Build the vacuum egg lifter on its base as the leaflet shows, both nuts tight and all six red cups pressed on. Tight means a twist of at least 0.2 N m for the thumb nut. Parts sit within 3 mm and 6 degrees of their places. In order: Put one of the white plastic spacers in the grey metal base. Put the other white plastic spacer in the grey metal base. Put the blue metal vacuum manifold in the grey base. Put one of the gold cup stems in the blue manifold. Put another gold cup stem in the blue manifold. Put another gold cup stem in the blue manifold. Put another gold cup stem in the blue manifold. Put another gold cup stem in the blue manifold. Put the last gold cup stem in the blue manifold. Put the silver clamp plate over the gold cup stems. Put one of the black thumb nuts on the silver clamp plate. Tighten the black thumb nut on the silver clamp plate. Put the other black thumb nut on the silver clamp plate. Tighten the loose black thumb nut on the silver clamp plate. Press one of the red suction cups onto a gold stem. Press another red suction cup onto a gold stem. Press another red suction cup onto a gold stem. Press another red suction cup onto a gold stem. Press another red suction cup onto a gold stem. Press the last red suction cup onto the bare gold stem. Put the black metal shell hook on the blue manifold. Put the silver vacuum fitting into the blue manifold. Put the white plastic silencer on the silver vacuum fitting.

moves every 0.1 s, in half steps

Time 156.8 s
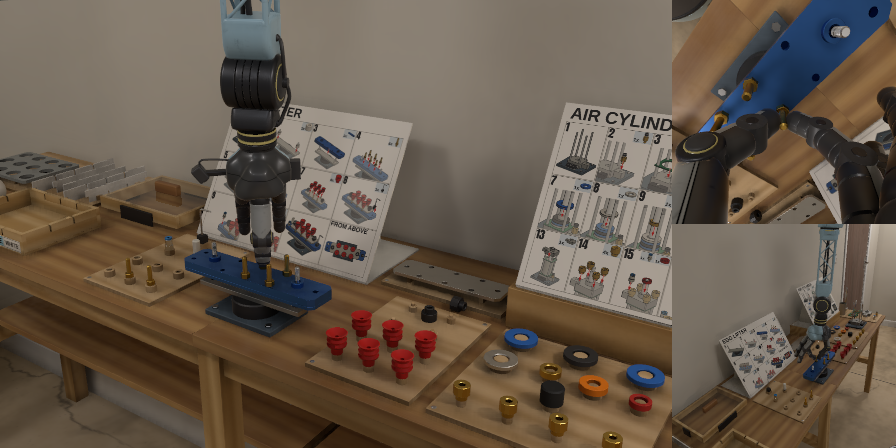C521 R469622538500600507491493599003t500485676i530594676m500511678r470597676e464439517

R500502500
R500502500
R500502500
R500500500
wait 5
Rt500503499m500494498
Rt500501500m500499500
Rt500499500m500501500
hold
Rt500499500m500501500
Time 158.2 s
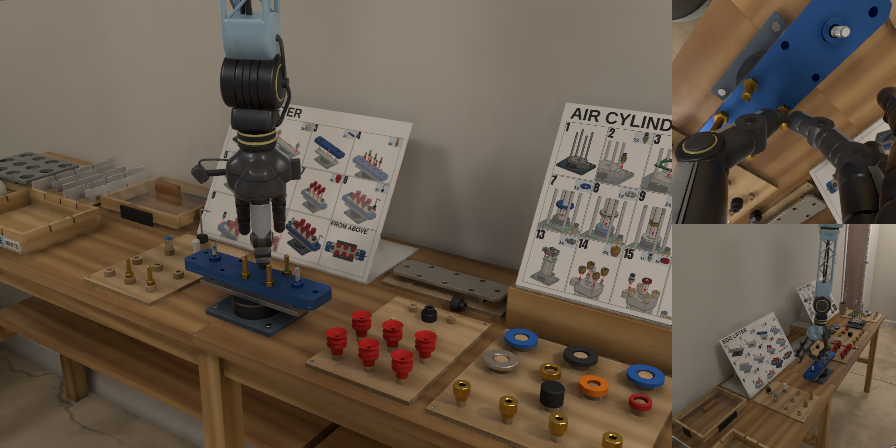C521 R469622538500600507491493599006t500484676i530594676m500513678r470597676e464439517

Rt500498500i500502499m500501500r500502499
Rt500494500i500504498m500505500r500504498
Rt500492500i500516491m500508500r500515491
Rt500494500i500520489r500516490
Rt500497500i500516490r500516489
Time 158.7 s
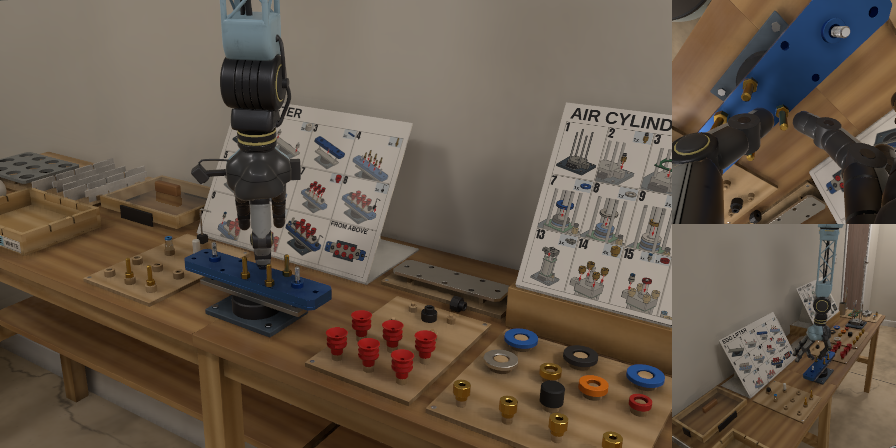C521 R469623538500600507491493599020t500477676i530608669m500520678r470609669e464439517

Ri500512492r500514490
Ri500510492r500510492
Ri500508494r500506495
Rr500503497
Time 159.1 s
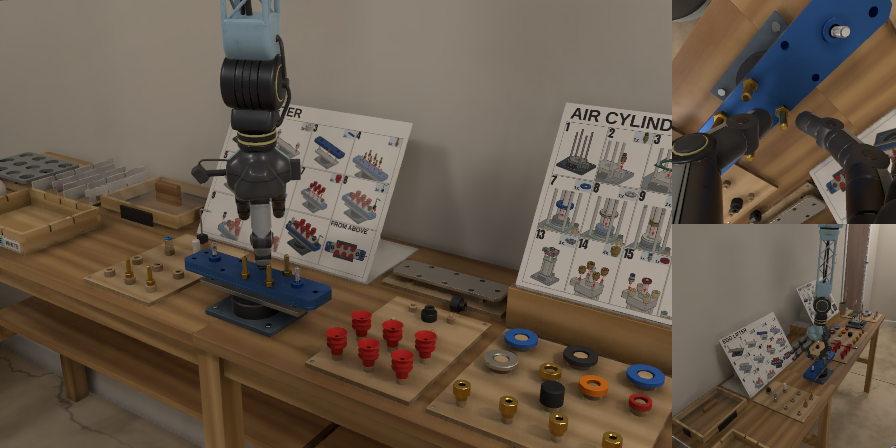C521 R469622538500600507491493599022t500476676i530623659m500522678r470623659e464439517

hold
hold
R500494500
R500488500
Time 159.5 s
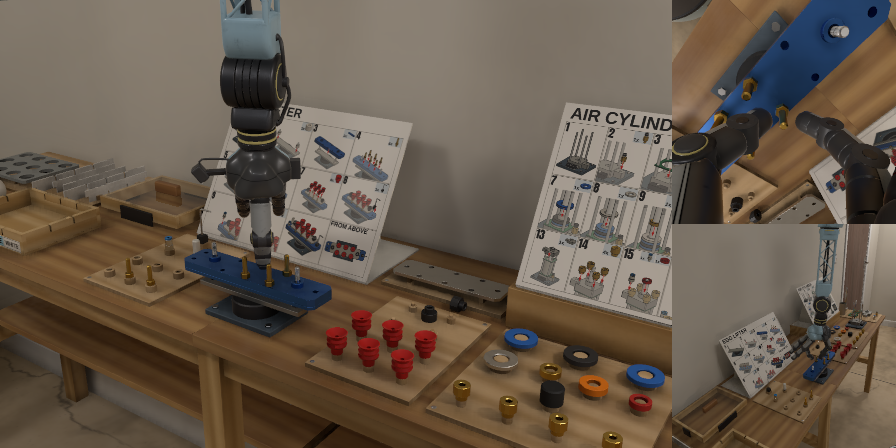C521 R469622538500600507491493599022t500476676i530624657m500522678r470624657e464439517

R500480500
R499474499
R497464500
R493460501
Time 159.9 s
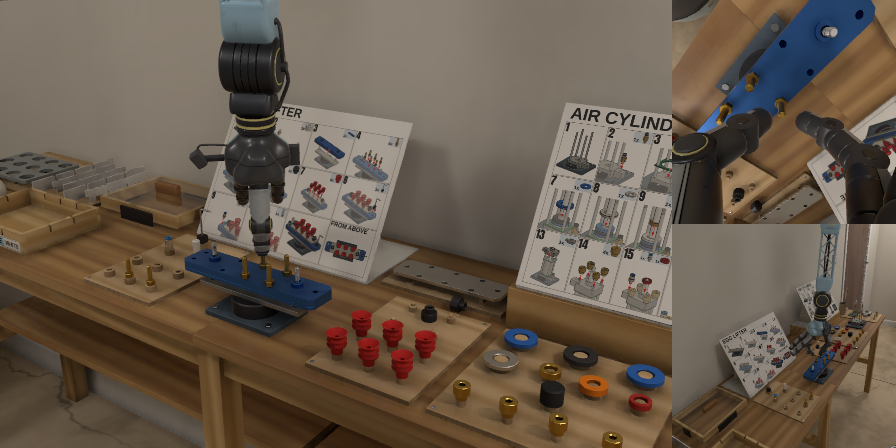C521 R469615538500600507491493599022t500476676i530624657m500522678r470624657e463433515

R483464505
R467472512497498500500
R453486520
R441496525497498500500
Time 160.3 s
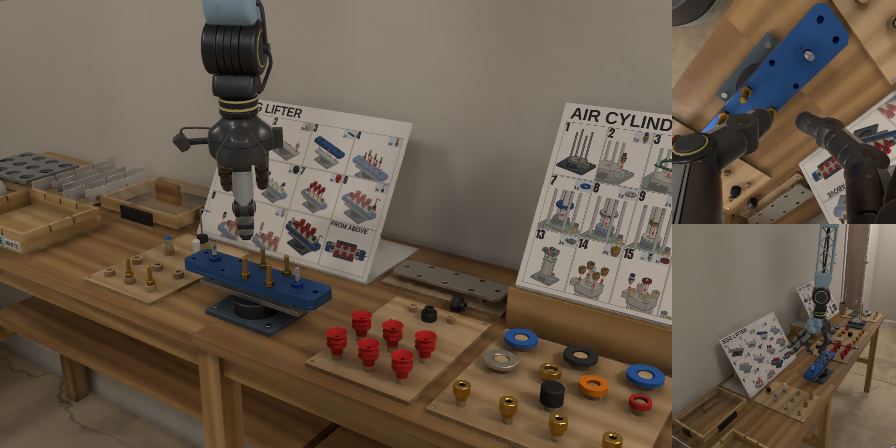C521 R461611541500600506490494599022t500476676i530624657m500522678r470624657e457427518

R433500524497496500500
R431500523497496500500
R431500523496496498500
R433502525494496500500
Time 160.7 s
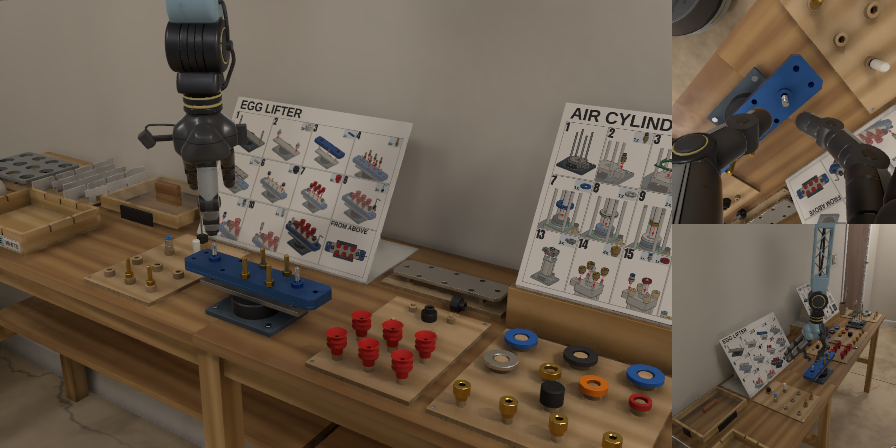C521 R447611546500600504487496599022t500476676i530624657m500522678r470624657e443427525

R433502524
R436502522497498500500
R436502522497496500500
R434504523497496500500
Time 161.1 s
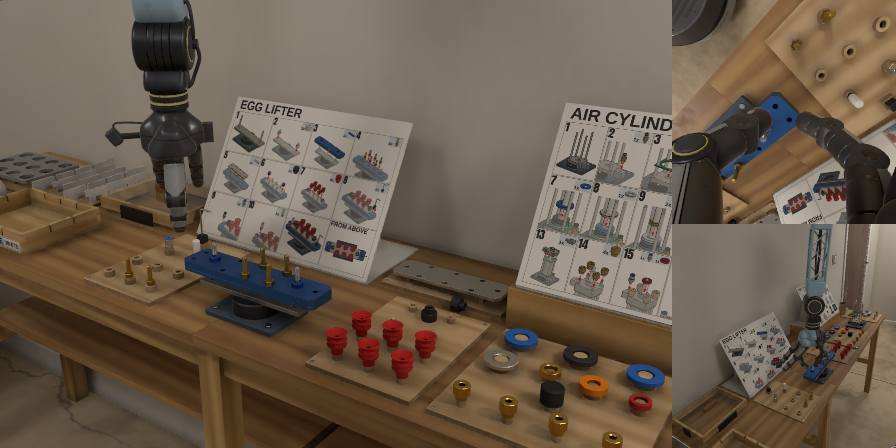C521 R432611551500600501485499599022t500476676i530624657m500522678r470624657e430428531

R434510523497498500500
R437516523
R440524523
R441530522
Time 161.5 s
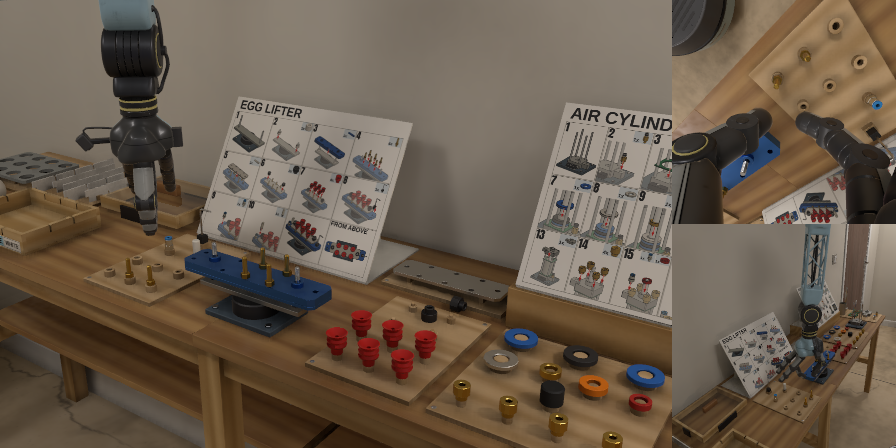C521 R419616556500600500485500599022t500476676i530624657m500522678r470624657e418431535

R443532521
R448532518
R460540513
R473546512
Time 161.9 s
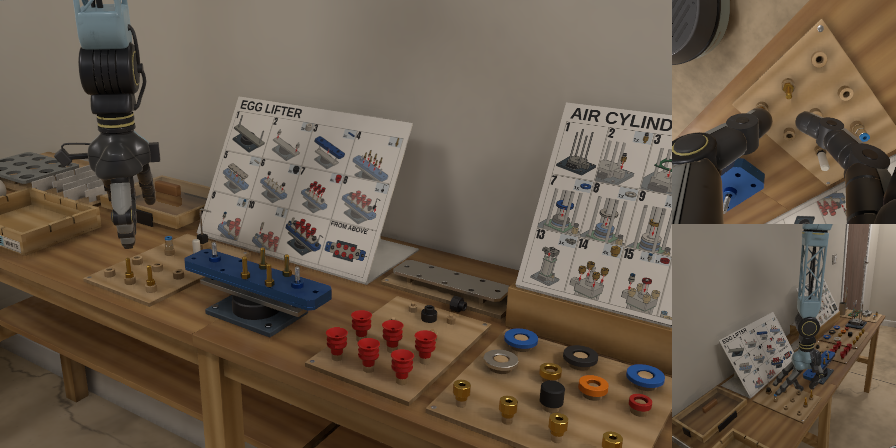C521 R409624559500600500485500599022t500476676i530624657m500522678r470624657e409439539

R484550507
R493546504
R499538501
R501532499
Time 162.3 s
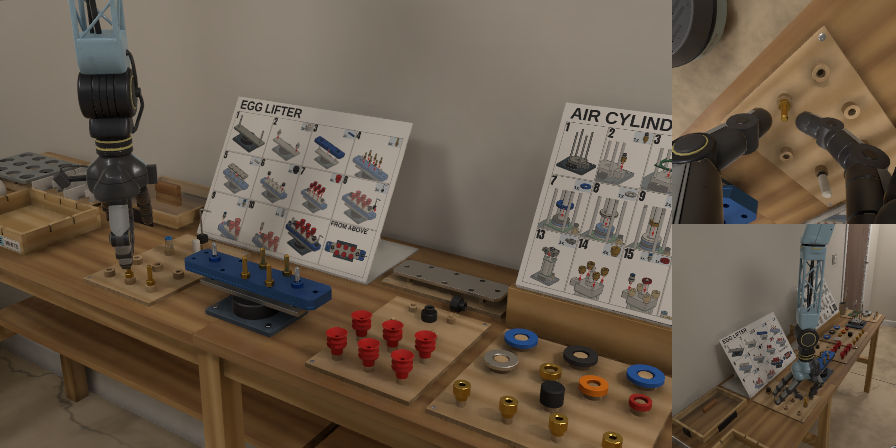C521 R408633560500600500485500599022t500476676i530624657m500522678r470624657e407449541

R501522501
R501514499
hold
R500502500
R500500500
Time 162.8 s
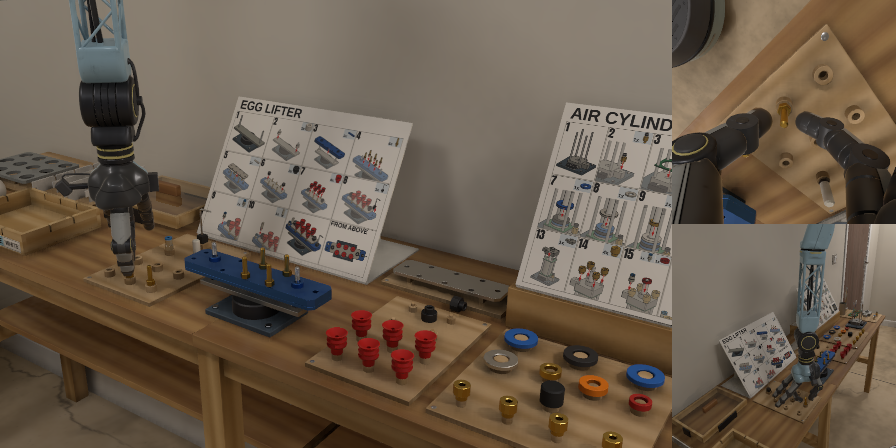C521 R408635560500600500485500599022t500476676i530624657m500522678r470624657e407452542

hold
Rt500502500m500498500
Rt500501500
R499500499t500504499i500499501m500494498r500498502
Rt500502500i500500499m500499500r500501500
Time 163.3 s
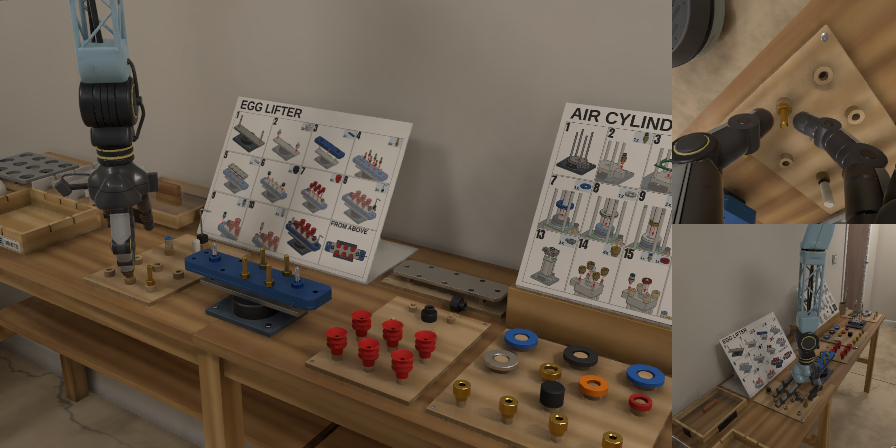C521 R408636560500600500485500599016t500478676i530624658m500518677r470624658e407452542

Rm500499500
Rt500504499i500499500m500495499r500497502
Rt500502500i500504497m500498500r500499500
Rt500505500m500496500r500502498
